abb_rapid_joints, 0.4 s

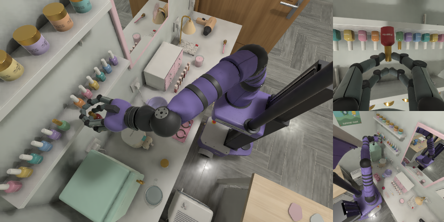R joints -62 31 3 61 -72 54 -10, 537 551 570, 93 20 -30, -21 98 -1, 10, tips 18 -13 146, 18 13 146, -18 8 144, -18 -6 144. Torso joints 554. Camera 239 618 1004, 19 -36 -91, -90 -44 -1
MoveAbsJ [-62.4,31.5,3.2,60.8,-71.9,54.3,-10.4], vmax, fine, tool0;
g_MoveTo 10.0;
Set_thumb [18.2,-13.1,146.4];
Set_index [18.4,12.9,146.3];
Set_middle [-18.4,7.7,144.2];
Set_ring [-18.4,-6.2,144.0];
Set_torso [554.1];

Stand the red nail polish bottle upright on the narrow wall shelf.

MoveAbsJ [-61.7,32.2,3.4,59.8,-71.6,53.3,-11.3], vmax, fine, tool0;
g_MoveTo 0.0;
Set_thumb [18.2,-8.0,144.4];
Set_index [18.4,4.8,143.5];
Set_middle [-18.4,5.8,144.0];
Set_ring [-18.4,-4.4,143.9];
